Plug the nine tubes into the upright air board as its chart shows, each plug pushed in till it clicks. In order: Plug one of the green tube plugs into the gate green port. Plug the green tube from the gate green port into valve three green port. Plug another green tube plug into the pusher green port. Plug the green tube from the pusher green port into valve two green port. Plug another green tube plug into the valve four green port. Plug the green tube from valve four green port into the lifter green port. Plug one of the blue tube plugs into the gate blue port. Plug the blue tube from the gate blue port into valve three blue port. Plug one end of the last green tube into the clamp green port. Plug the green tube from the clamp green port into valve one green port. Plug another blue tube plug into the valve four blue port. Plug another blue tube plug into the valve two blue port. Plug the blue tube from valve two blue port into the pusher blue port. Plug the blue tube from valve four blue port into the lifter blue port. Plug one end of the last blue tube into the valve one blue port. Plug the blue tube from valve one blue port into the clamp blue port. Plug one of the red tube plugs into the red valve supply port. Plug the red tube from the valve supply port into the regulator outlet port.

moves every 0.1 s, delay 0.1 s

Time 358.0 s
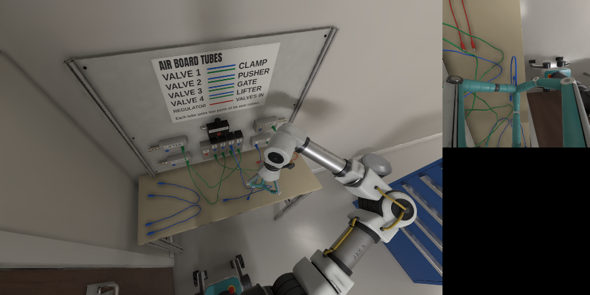C553 R547672322500600500467500406000t500493667i505502668m496503667e625623287 E484553

R493498491500499500500
R490498488500498500500
R489498488500498500500e499496499
R489498488500498500500
R489498489500498500500
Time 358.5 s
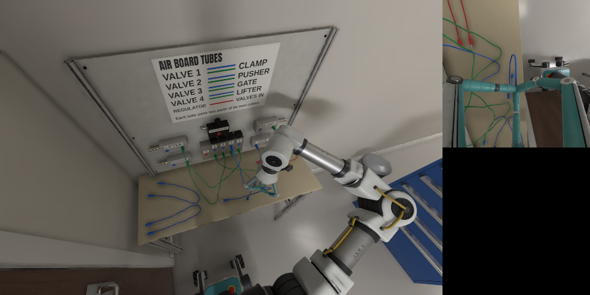C553 R545672319500600500469500405000t500493667i505502668m496503667e624622288 E484553

R489498490
R489499491500498500500
R489500492
R489500492500498500500
R489500493
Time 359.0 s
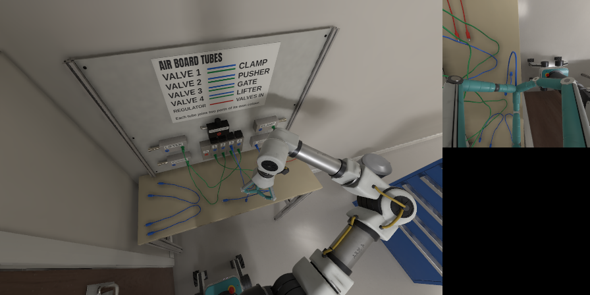C553 R541672316500600500471500404000t500493667i505502668m496503667e622619288 E484553

R489500493500498501500
R490500493
R491501494
R493502495500499500500
R495503496
